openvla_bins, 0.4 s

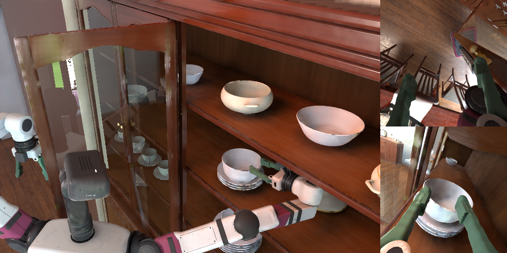R 247 143 1203, -63 -29 72, 76 -40 51, 45. L -566 174 1218, 0 88 48, 99 8 -14, 100. Camera 851, 1 -88 -48

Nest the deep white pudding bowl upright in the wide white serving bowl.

153 117 151 104 153 172 114 128 128 128 128 128 128 255
